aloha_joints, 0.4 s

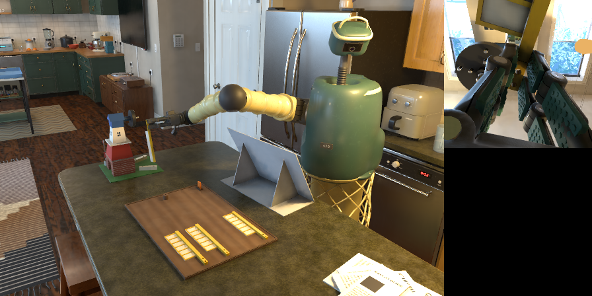R joints 108 6 -75 124 -10 96 -99, 525 -803 242, 87 -50 -2, 49 83 26, 13. Torso joints 654. Base. Camera 1878 414 797, -80 -48 -36, -51 86 0
[1.887, 0.112, -1.304, 2.171, -0.178, 1.676, -1.736, 0.11, 0.654, 0.000, 0.000, 0.000]

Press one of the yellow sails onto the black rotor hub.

[1.846, 0.191, -1.307, 2.060, -0.130, 1.660, -1.776, 0.00, 0.652, 0.000, 0.000, 0.001]
